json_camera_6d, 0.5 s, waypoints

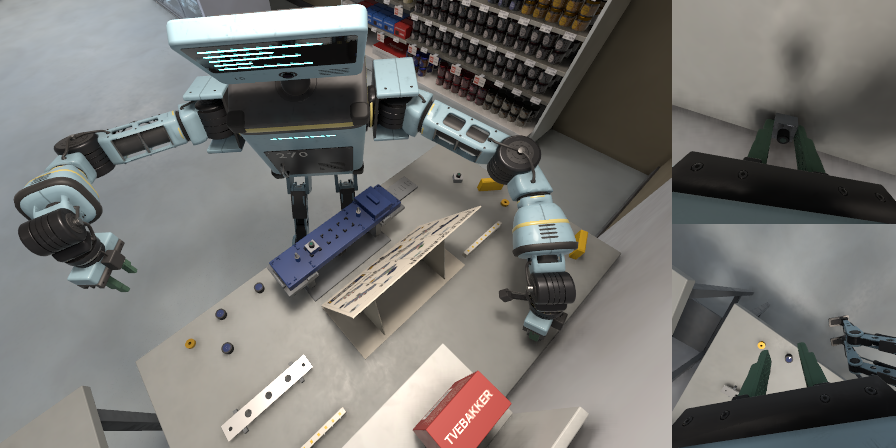R -501 131 732, 7 56 83, 0 -83 56, 38. L 532 281 809, 29 68 67, 65 -66 39, 29. Base. Camera 887, -7 -56 -83
{"right": {"position": [-0.501, 0.131, 0.732], "rotation": [-0.998, 0.037, 0.058, 0.002, -0.829, 0.559], "gripper": 0.038}, "left": {"position": [0.532, 0.281, 0.809], "rotation": [-0.705, -0.320, 0.633, 0.645, -0.659, 0.386], "gripper": 0.029}, "base": [0.000, 0.000, 0.000]}

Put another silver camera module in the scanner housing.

{"right": {"position": [-0.501, 0.131, 0.732], "rotation": [-0.998, 0.037, 0.058, 0.002, -0.829, 0.559], "gripper": 0.038}, "left": {"position": [0.525, 0.265, 0.785], "rotation": [-0.708, -0.318, 0.631, 0.643, -0.660, 0.388], "gripper": 0.000}, "base": [0.000, 0.000, 0.000]}
